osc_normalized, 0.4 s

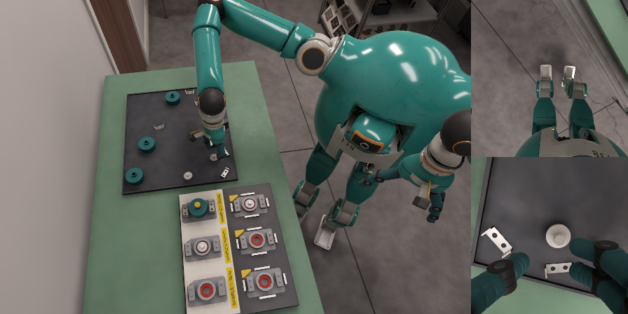R 326 -413 74, 0 -1 -100, -52 -85 1, 32, tips 0 -25 146, 12 24 146, -12 24 147. L 362 85 307, 0 0 -100, 0 -100 0, 126, tips 0 75 145, 12 -74 147, -12 -74 147. Base. Camera 779 -90 916, -47 -26 -85, -49 87 1

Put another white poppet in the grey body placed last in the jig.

[-0.014, -0.038, -0.051, 0.000, 0.000, 0.000, 0.49, 0.000, 0.000, 0.000, 0.000, 0.000, 0.000, 0.000, 0.000, 0.000, 0.000, 0.000, 0.000, 0.000, 0.000, 0.000, -1.00, 0.000, 0.000, 0.000, 0.000, 0.000, 0.000, 0.000, 0.000, 0.000, 0.000, 0.000, 0.000]
